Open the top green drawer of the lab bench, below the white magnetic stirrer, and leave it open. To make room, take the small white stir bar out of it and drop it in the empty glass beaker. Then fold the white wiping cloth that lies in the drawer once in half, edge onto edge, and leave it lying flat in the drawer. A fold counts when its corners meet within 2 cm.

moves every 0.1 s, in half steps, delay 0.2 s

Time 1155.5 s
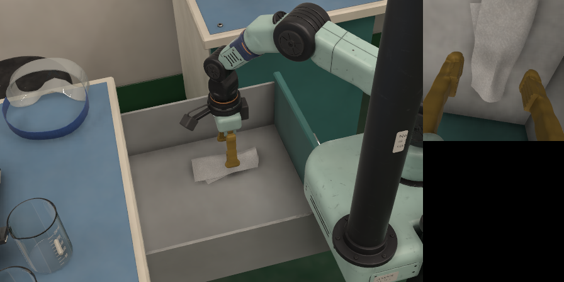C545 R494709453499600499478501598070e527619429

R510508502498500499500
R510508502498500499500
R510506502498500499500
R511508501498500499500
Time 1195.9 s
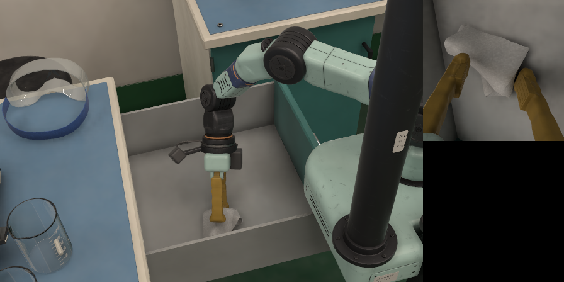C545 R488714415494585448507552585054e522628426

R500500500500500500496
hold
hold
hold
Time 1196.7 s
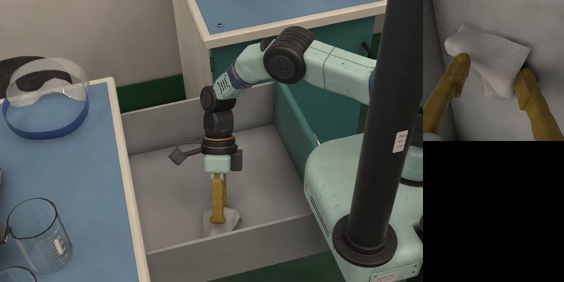C545 R488714415494586449507552585048e522627426

R500506509500500500493
R500506509
R500504509500500500493
R501502507
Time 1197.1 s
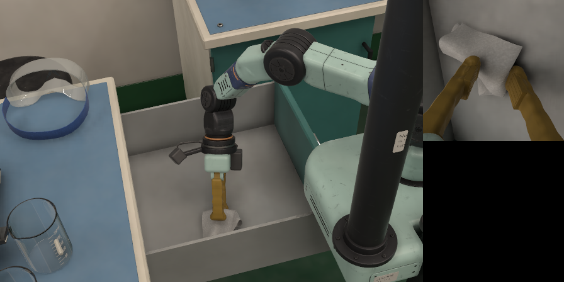C545 R488715416494585448506552585032e523629427

R501504507500500500490
R503504508500500500490
R503504508500500500495
R501504507
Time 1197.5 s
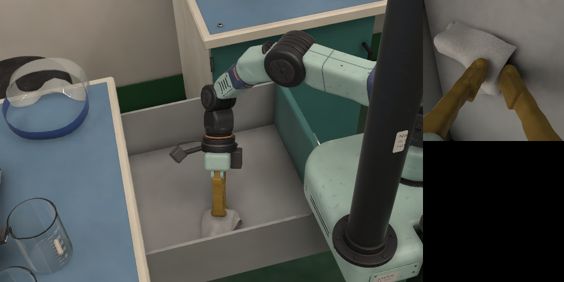C545 R488716418494585448506552585015e523630427

R501504507500500500497
R501502507
R502502505500500500505
R501502503
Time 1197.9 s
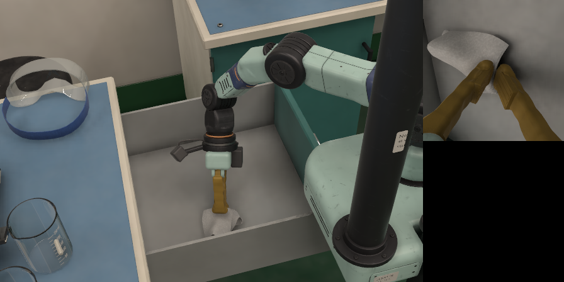C545 R489716419494585448506552585004e523632428

hold
hold
hold
R500500500502500501497
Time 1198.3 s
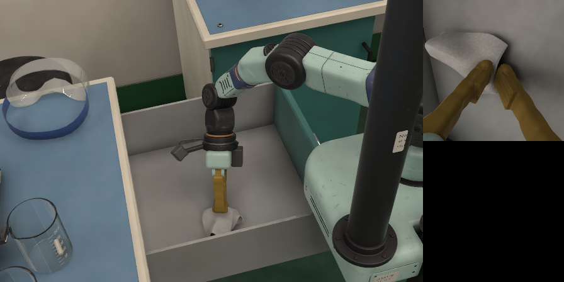C545 R489717420494585448506552585007e523633429

hold
R500500500500500500500
R502500501498500499509
hold
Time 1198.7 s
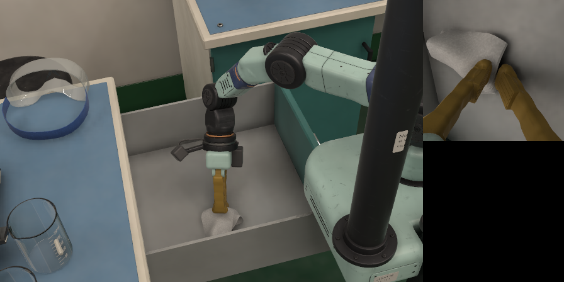C545 R489717420493586449506552585007e523632429

R500500500
hold
hold
hold
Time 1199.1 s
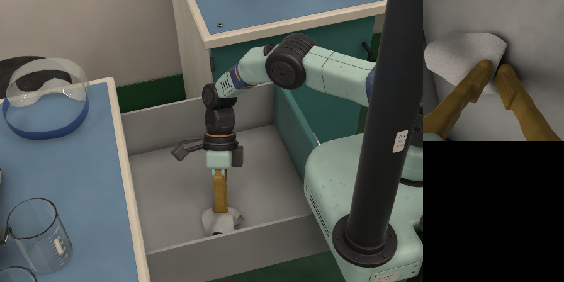C545 R489717420494585448506552585006e524633429

hold
R502490501504500500500
R502478501507500499500
R504472500507500499500
R504472502507500499500
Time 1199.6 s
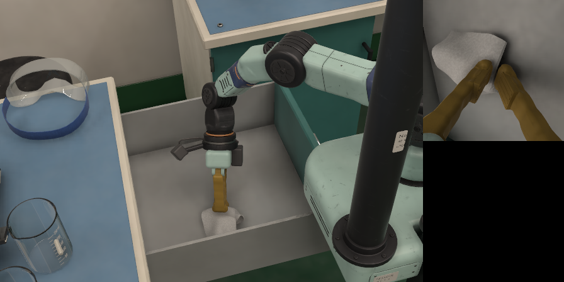C545 R489716420494586450506550586006e523631428

R502474501507500499500
R502474501509500500500
R501474503512500499500
R501472507514500498500
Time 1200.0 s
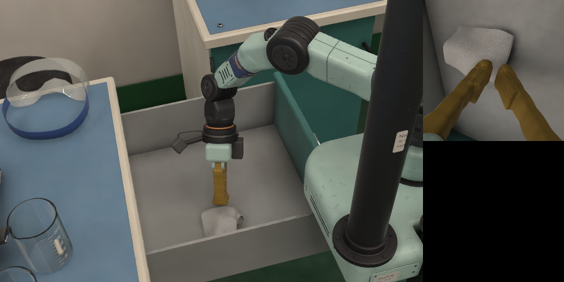C545 R489710420494589455507545589006e524623427

R500470509514500498500
R499468511514500498500
R501470512517500497500
R501472512519500498500
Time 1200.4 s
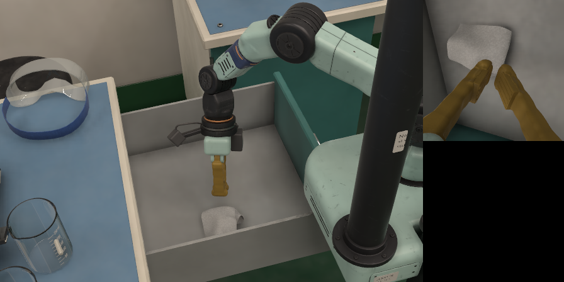C545 R489704422495593464507536593006e525616424

R502474510519500498500
R503476512517500497500
R504480515517500497500
R502484519519500498500
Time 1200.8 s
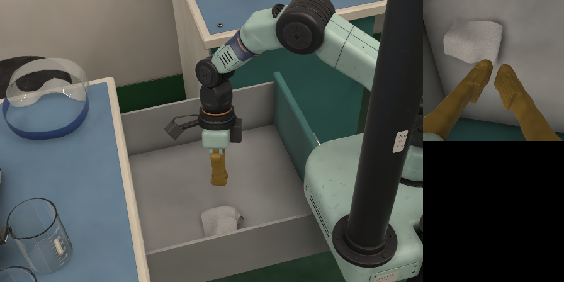C545 R490698424496597477508523597006e526609420

R502488519521500497500
R502490519521500497500
R502494519521500497500
R506496520521500497500
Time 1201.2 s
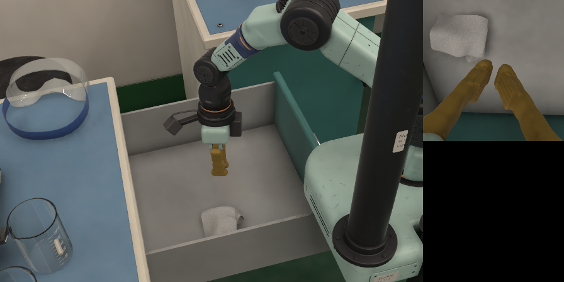C545 R490694428498600491508509599006e527605417

R506496520521500499500
R504494520521500499500
R504494520521500497500
R504496520521500497500
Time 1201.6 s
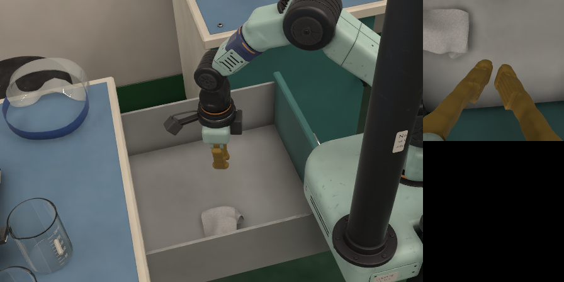C545 R491693432499600506508494599006e528603414

R504496520521500497500
R502496519521500497500
R501498516521500497500
R500500513521500497500
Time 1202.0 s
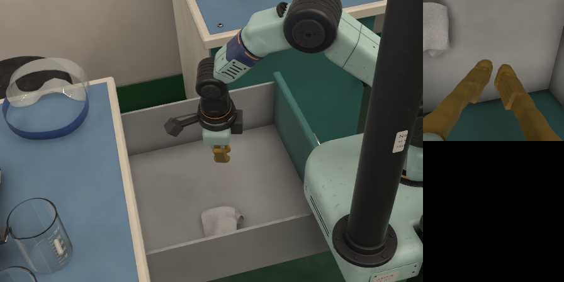C545 R492692436501598521508479597006e528602412

R500500513521500497500
R503502512521500497500
R503504512522500500500
R501502512521500499500
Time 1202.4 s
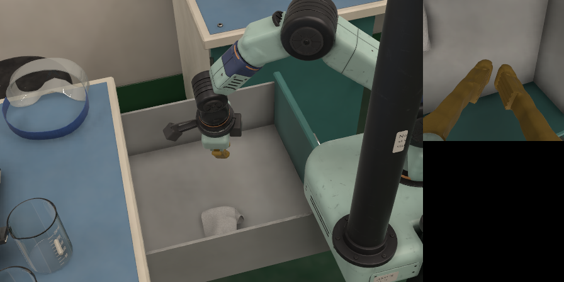C545 R491692439503593536508464593006e526603409

R501500507513500500500
R501500503
hold
hold
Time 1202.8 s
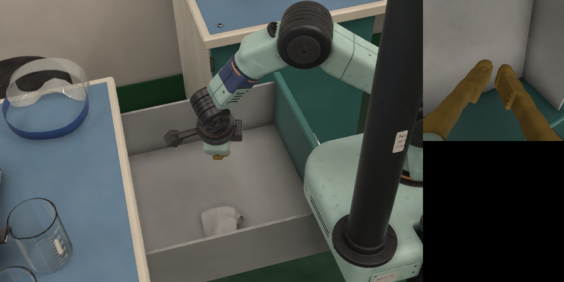C545 R492693441503588547508453588006e524605407

R500506496489500499507
R499510493478500500514
R500512491472500502500
R500510491472498502519
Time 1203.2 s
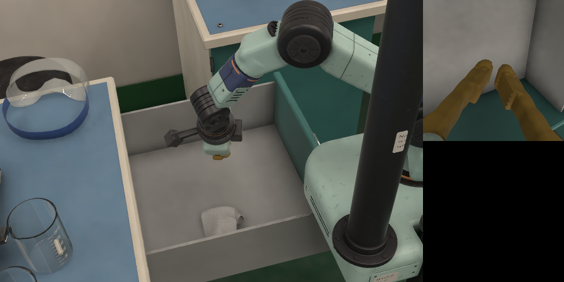C545 R492693440504590542507457590006e524605407

R499512488474498503500
R499512488474500503507
R499512488472500502500
R499510488472500502506
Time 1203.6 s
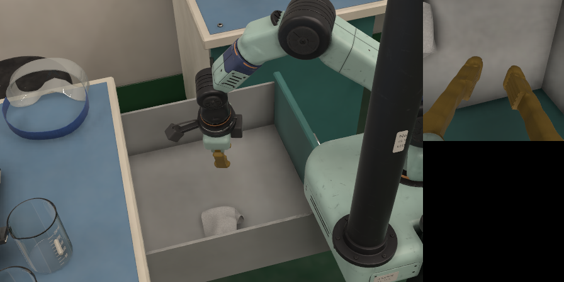C545 R492696438502597524507476597031e526605411

R499510488472500502500
R500512487474500503503
R499512484473500505500
R498512481471500504503
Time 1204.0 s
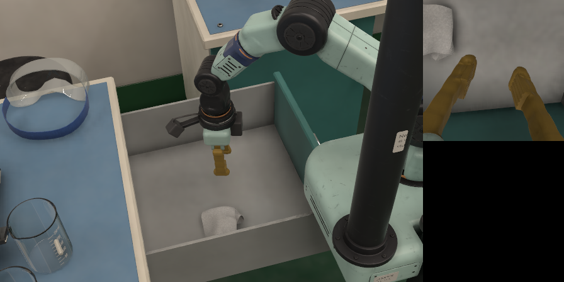C545 R491698436500600505508495600043e526607416

R496512476472500502500
R497512474474500503503
R497512474474500503500
R496512476474500503503
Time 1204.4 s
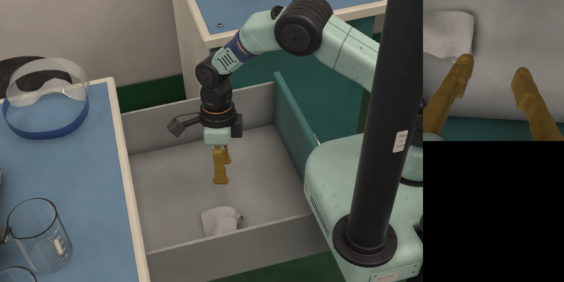C545 R491701431498599485508515599049e526610421

R499512475472500502500
R499514475474500503503
R498516477476500504500
R499518479479500503500
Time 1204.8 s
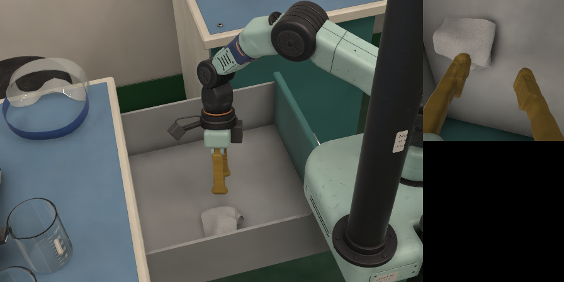C545 R490704426497594466507534594055e525615424

R501520485481500502500
R502524487484500501500
R502526492486502502500
R501526494488502501500
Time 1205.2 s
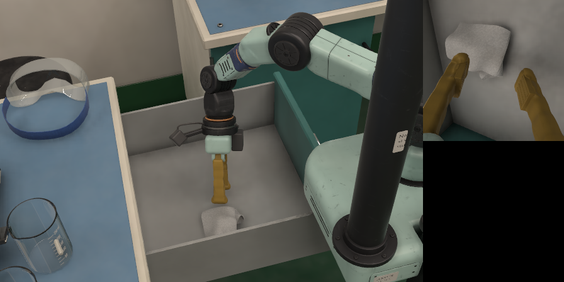C545 R490708422495588453506547588055e525622427

R502518496
hold
hold
hold
